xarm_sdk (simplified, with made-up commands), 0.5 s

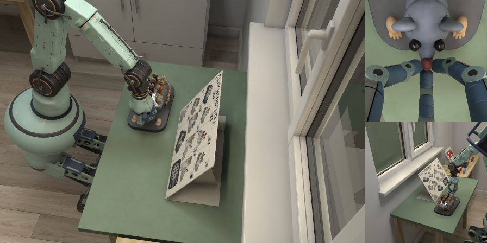R 341 -72 80, 0 0 -100, 84 -54 0, 7, tips 0 -14 146, 14 8 147, -4 2 144. Base. Camera 587 -961 1210, -6 62 -78, 99 13 2
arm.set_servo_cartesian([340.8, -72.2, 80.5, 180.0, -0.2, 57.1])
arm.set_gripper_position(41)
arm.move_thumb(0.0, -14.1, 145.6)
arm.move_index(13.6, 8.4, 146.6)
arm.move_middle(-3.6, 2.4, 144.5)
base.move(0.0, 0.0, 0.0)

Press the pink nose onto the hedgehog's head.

arm.set_servo_cartesian([340.8, -72.4, 76.1, 180.0, -0.2, 57.1])
arm.set_gripper_position(0)
arm.move_thumb(0.0, -9.2, 143.6)
arm.move_index(7.4, 3.4, 142.4)
arm.move_middle(-0.5, 1.4, 143.5)
base.move(0.1, -0.2, 0.0)
